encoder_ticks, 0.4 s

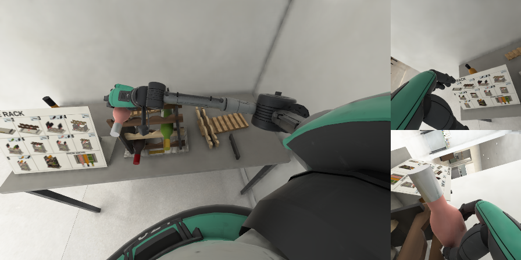R joints 56 33 -68 101 23 -37 3, 572 22 289, 66 4 -75, 34 87 35, 51, tips 16 13 125, 24 79 125, 6 80 125, -11 43 56, -22 42 51. L joints 71 49 -16 97 57 -114 17, 485 356 566, 0 0 -100, -100 0 0, 96, tips 15 12 123, 21 -106 124, 4 -106 125, -13 -107 122, -28 -104 102. Torso joints 366. Base. Head -27 50. Camera 80 -35 658, 55 -29 -78, -45 -89 1
2681,2425,1276,3201,2313,1629,2088,51,16,13,125,24,79,125,6,80,125,-11,43,56,-22,42,51,2852,2610,1870,3154,2692,751,2243,96,15,12,123,21,-106,124,4,-106,125,-13,-107,122,-28,-104,102,366,0,0,2048,1742,2617

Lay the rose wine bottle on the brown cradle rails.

2658,2423,1271,3193,2285,1654,2084,36,17,49,115,22,61,122,6,65,122,-11,44,55,-22,42,51,2851,2610,1871,3156,2693,751,2244,96,15,12,123,21,-106,124,4,-106,125,-13,-107,122,-28,-104,102,366,0,0,2048,1743,2616
